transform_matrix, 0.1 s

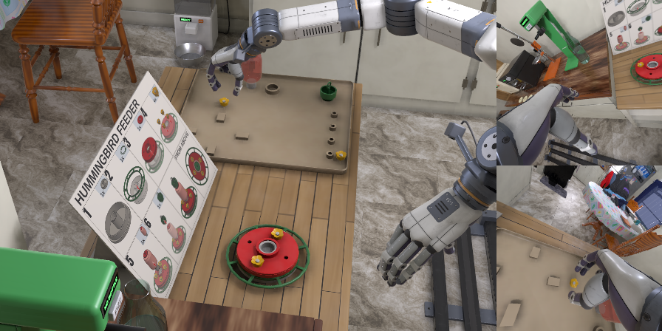R 505 -757 85, 1 -1 -100, 66 -75 1, 41, tips 15 19 124, 23 75 125, 7 75 125, -10 41 66, -22 39 60. L 457 47 272, 0 0 -100, -100 0 0, 96, tips 15 12 123, 21 -106 124, 4 -106 125, -13 -107 122, -28 -104 102. Base. Camera 958 630 1099, -26 -70 -66, -94 35 0
right matrix: 0.752 0.659 0.007 0.505 0.659 -0.752 -0.005 -0.757 0.002 0.009 -1.000 0.085; gripper: 0.041; thumb: 0.015 0.019 0.124; index: 0.023 0.075 0.125; middle: 0.007 0.075 0.125; ring: -0.010 0.041 0.066; little: -0.022 0.039 0.060
left matrix: 0.000 -1.000 0.000 0.457 -1.000 0.000 0.000 0.047 0.000 0.000 -1.000 0.272; gripper: 0.096; thumb: 0.015 0.012 0.123; index: 0.021 -0.106 0.124; middle: 0.004 -0.106 0.125; ring: -0.013 -0.107 0.122; little: -0.028 -0.104 0.102
base: 0.000 0.000 0.000

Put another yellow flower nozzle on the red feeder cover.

right matrix: 0.763 0.646 0.002 0.500 0.646 -0.763 -0.008 -0.781 -0.004 0.007 -1.000 0.071; little: -0.021 0.039 0.060
